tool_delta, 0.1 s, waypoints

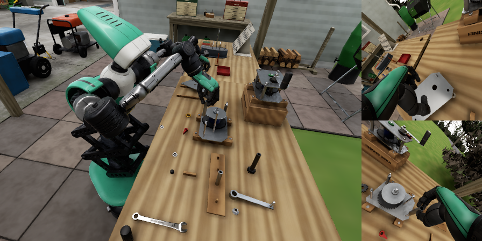R 123 393 623, 0 100 0, 98 0 -21, 7, tips 16 37 123, 24 59 125, 6 58 125, -10 42 56, -22 42 51. L 160 479 1081, 0 100 0, -76 0 -64, 25, tips 17 -19 106, 16 -75 107, 6 -44 75, -10 -40 66, -22 -39 60. Base. Camera 1447, 3 62 78, 100 -5 0

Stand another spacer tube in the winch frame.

R540494498500500506493t501510497i499495498m500495498r500500500l500500500 L500500500501499502499t500500500i500499499m500501500r500501499l500500499
